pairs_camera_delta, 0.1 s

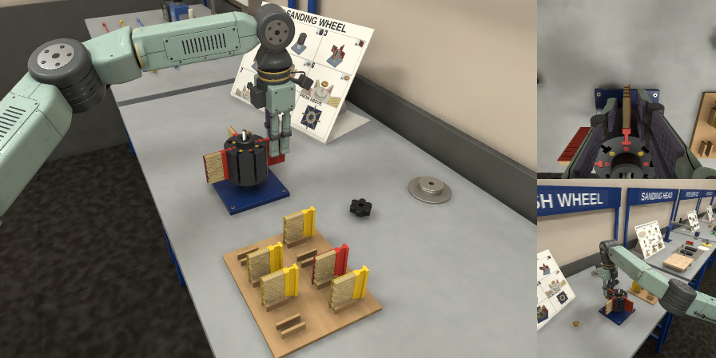R 15 -78 853, 3 80 60, 44 53 -72, 26. Base. Camera 1396, -2 -80 -60

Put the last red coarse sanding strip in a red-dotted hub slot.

position x=+0 y=-17 z=-17 grip=+5
